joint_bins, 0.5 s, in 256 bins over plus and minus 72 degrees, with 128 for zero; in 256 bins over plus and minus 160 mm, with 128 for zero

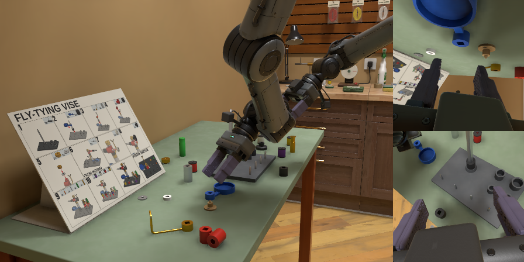R joints -54 -7 36 117 -66 -8 -11, 153 -257 174, 61 46 -64, 60 -80 0, 94. L joints 26 -6 -120 57 69 -102 -94, 300 27 67, 49 52 -69, -73 69 1, 48. Torso joints 703. Base. Camera 58 954 424, 29 -93 -24, -96 -29 -3

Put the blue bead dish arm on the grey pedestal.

128 128 128 128 128 128 128 255 124 128 134 124 125 134 128 131 128 128 128 128
